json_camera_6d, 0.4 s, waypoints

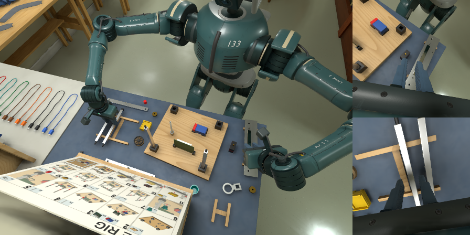R -304 19 885, 5 51 86, -95 -24 20, 30. L 255 100 646, -2 -15 99, 99 -12 0, 17. Base. Camera 805, -6 -51 -86
{"right": {"position": [-0.304, 0.019, 0.885], "rotation": [-0.305, 0.827, -0.472, -0.951, -0.236, 0.200], "gripper": 0.030}, "left": {"position": [0.255, 0.100, 0.646], "rotation": [-0.114, -0.982, -0.152, 0.993, -0.116, 0.000], "gripper": 0.017}, "base": [0.000, 0.000, 0.000]}

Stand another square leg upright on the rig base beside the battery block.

{"right": {"position": [-0.301, 0.036, 0.914], "rotation": [-0.303, 0.828, -0.471, -0.951, -0.234, 0.200], "gripper": 0.030}, "left": {"position": [0.255, 0.100, 0.646], "rotation": [-0.114, -0.982, -0.151, 0.993, -0.116, 0.000], "gripper": 0.017}, "base": [0.000, 0.000, 0.000]}
